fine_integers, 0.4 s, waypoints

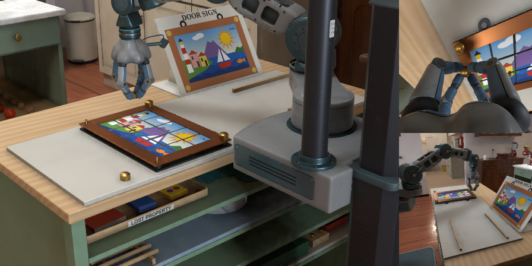R 662 108 884, 0 0 -100, -40 92 0, 20, tips 0 -19 156, 19 0 156, 0 20 156, -19 0 156. Base. Camera -838 1086 1493, 72 -58 -38, -64 -77 -2
66223,10778,88446,6393,-30745,31,1953,0,-1895,15603,1920,0,15586,0,1958,15623,-1933,0,15627,0,0,0

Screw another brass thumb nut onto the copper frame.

65877,21115,88404,18393,-25484,-58,503,0,-1129,15233,743,0,14982,0,749,15070,-634,0,15021,-1,1,-1
